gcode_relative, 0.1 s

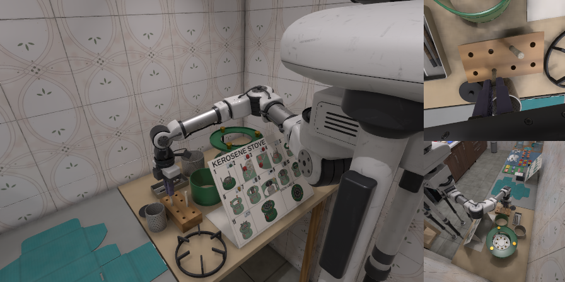R 691 196 114, 0 0 -100, -100 -10 0, 8. Base. Camera 21 462 671, 73 -51 -45, -59 -80 -5

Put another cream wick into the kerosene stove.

G91 G1 X1.1 Y-0.9 Z7.0 A0.0 B0.0 C0.0 S5.1
